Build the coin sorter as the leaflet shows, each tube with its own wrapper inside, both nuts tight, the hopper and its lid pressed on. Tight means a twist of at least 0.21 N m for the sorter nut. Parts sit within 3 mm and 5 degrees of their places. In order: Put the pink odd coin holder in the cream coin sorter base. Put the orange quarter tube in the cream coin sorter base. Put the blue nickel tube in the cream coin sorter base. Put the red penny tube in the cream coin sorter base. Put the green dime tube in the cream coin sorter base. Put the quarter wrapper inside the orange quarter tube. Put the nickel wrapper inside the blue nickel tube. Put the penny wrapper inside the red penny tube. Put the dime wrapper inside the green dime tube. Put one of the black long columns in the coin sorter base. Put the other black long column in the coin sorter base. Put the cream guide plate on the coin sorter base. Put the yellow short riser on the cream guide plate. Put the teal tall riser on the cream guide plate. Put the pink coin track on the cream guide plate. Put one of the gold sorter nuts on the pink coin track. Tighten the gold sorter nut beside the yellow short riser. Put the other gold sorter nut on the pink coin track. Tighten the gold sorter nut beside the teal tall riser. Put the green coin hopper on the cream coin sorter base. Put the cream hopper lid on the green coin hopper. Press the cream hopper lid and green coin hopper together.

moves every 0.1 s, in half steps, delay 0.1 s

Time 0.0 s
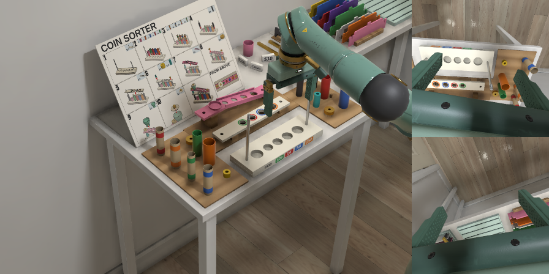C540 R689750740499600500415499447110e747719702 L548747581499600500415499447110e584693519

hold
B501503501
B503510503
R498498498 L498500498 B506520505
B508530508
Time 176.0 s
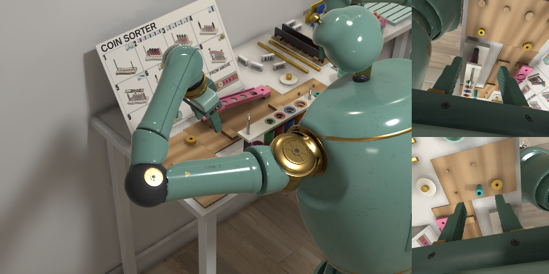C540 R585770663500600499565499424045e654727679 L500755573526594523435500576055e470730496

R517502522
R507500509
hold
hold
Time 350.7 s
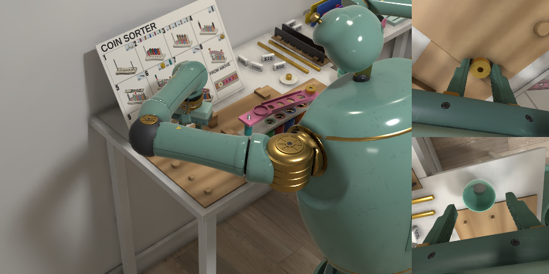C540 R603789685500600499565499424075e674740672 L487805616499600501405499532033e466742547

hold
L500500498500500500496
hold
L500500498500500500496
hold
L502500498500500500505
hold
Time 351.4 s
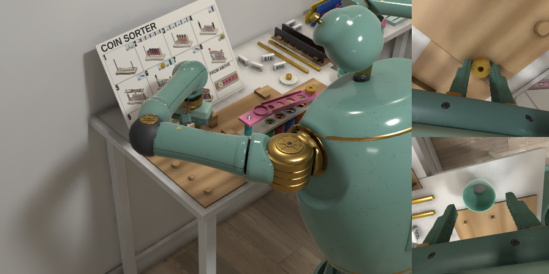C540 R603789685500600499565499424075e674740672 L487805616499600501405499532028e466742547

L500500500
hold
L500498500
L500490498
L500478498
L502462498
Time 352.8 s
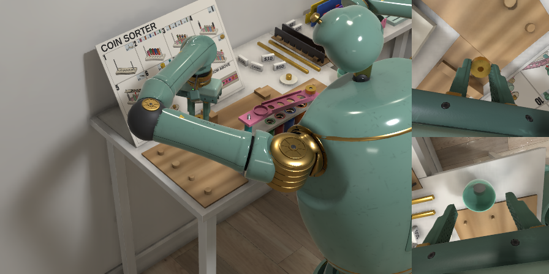C540 R603789685500600499565499424075e674740672 L493783612499600501405499532028e467727544

L530446480498500498500
L530446480
L532448480
L538454478500502500500
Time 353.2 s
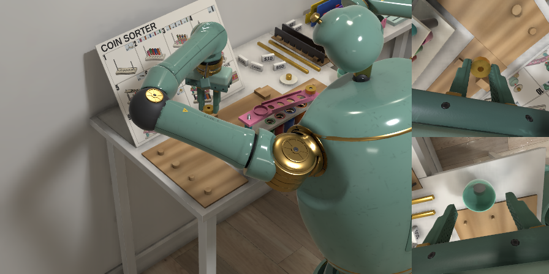C540 R603789685500600499565499424075e673740672 L499772608499600500405499532028e469718542

L543462475
L549468472
L551472472
L553476470
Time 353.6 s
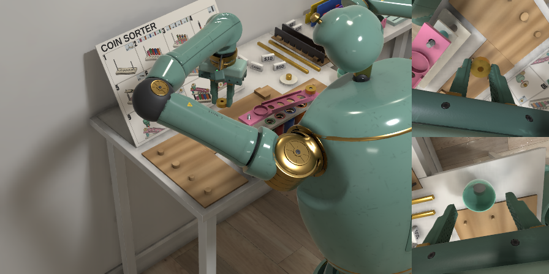C540 R603789685500600499565499424075e673740672 L509762602499600501405499533028e471711541

L553482470
L549494472
L541504475
L528510483
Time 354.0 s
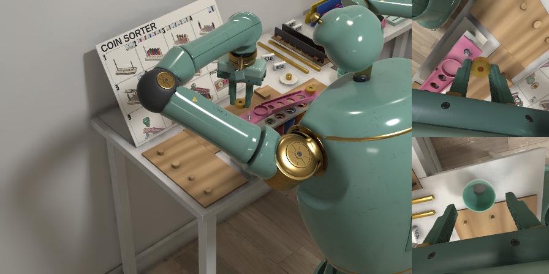C540 R603789685500600499565499424075e673740672 L521758596499600500405499532028e474705540

L515510490
hold
L502500500
hold
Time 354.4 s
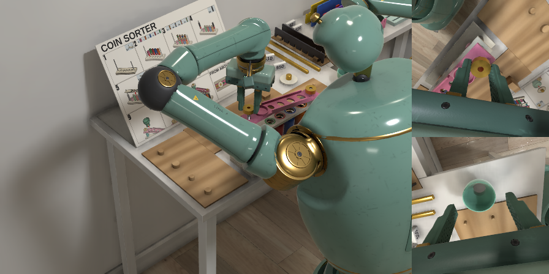C540 R603789685500600499565499424075e673740672 L525760594499600500405499533028e474705541

hold
L500500498
L500502498
L500504500
hold
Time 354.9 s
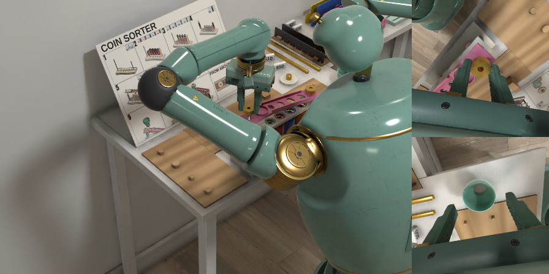C540 R603789685500600499565499424075e674740672 L525761594499600500405499533028e474705541

L502502500
L502502498
L502504498
hold
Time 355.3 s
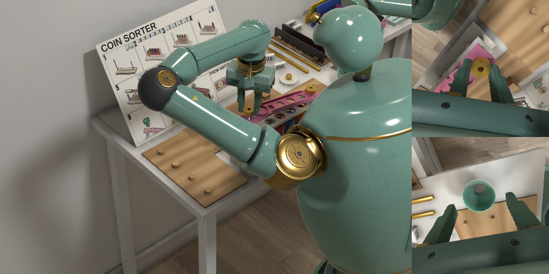C540 R603789685500600499565499424075e674740672 L525761594499600500405499533028e474705541

L500502500
L500502500
hold
L502502498
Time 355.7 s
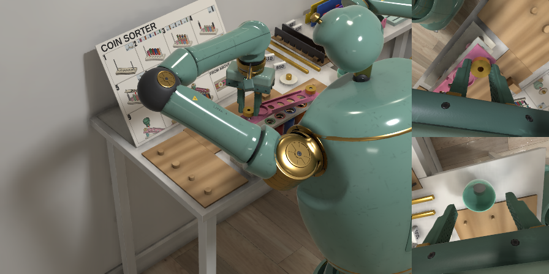C540 R603789685500600499565499424075e674740672 L525762594499600500405499533028e474706542

L502504498
hold
L500502500
L500502500
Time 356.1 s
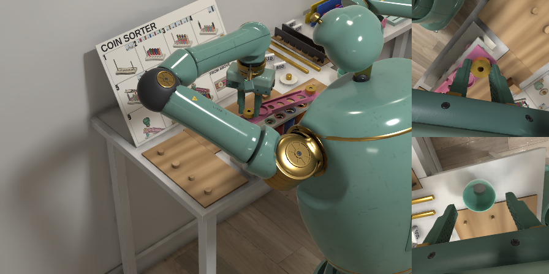C540 R603789685500600499565499424075e674740672 L525763594499600500405499533028e474706542

L500502500
L500502500
L500498500
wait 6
L500500500500508500500
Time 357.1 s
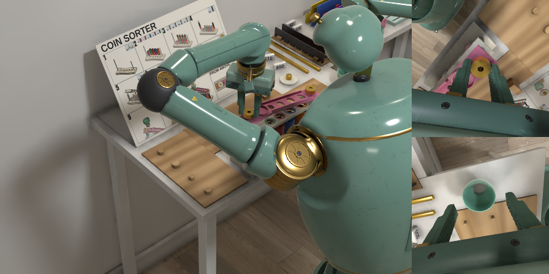C540 R603789685500600499565499424075e674740672 L525763594500600500405500533028e474707542

L500502500500518500500
L502502500500534500500
L502502500500552500500
L502502498500568500500
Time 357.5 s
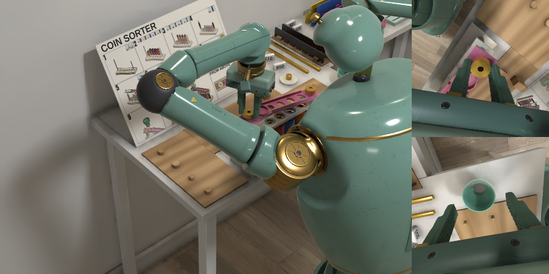C540 R603789685500600499565500424075e674740672 L525763594499600500409499542028e473708543

L502500498500580500500
L500500498500586500500
L500500500500588500500
L502500500500588500500
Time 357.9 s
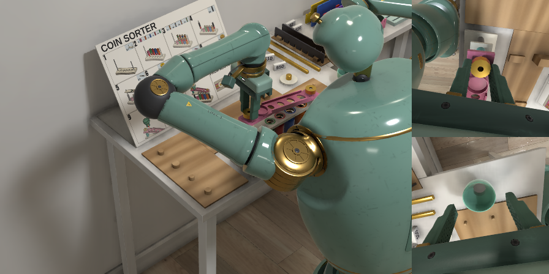C540 R603789685500600499565499424075e674740672 L525763593499600500443499582028e471715545

L502500500500588500500
L502500498500586500500
L502500498500586500500
L502500500500588500500
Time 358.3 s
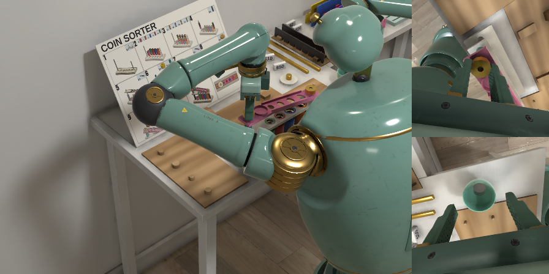C540 R603789685500600499565499424075e673740672 L524763593500600500506500600027e469722549

L502500500500588500500
L502500500500586500500
L500500500500586498500
L500500500500588498500
